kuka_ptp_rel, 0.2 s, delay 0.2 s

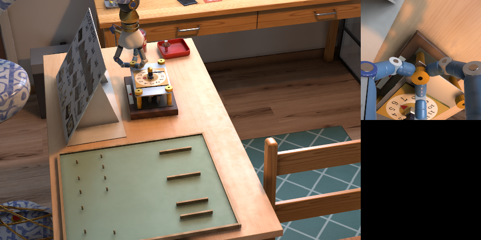R joints -13 50 4 83 -5 47 11, 581 153 85, 0 0 -100, 99 15 0, 18, tips 0 -18 131, 15 8 131, -15 8 131. Torso joints 584. Base. Camera 419 -1661 1183, 14 79 -59, 98 -19 -2

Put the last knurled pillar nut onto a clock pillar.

PTP_REL {A1 -3.99, A2 0.17, A3 -6.09, A4 0.29, A5 6.45, A6 0.21, A7 21.48}
GRIP(3.4)
